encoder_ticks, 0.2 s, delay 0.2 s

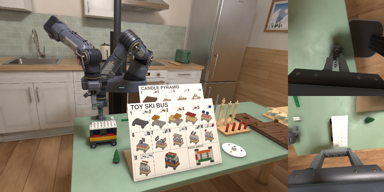R joints 1 61 36 76 -54 70 -57, 548 -40 967, 0 0 -100, 96 29 0, 63. L joints -22 77 18 107 -80 36 16, 311 -60 779, 0 0 -100, -100 3 0, 14. Torso joints 595. Base. Camera 1308 158 1298, -94 5 -34, 3 100 6
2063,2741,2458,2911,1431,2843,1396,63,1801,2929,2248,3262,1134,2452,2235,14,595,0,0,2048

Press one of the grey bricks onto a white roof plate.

2063,2741,2458,2911,1431,2843,1396,53,1803,2899,2266,3276,1164,2470,2214,0,595,0,0,2048
